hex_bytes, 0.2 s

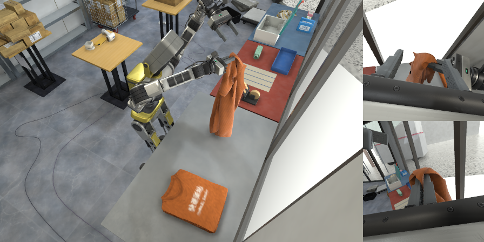R 261 706 939, 86 0 51, 51 0 -86, 3. L 249 620 1003, 58 45 -68, -76 0 -65, 77. Base. Camera 1391, 1 80 60, 100 -1 0

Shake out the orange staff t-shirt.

8328317C9800800800F4A7BD7827848008008004D7800800800
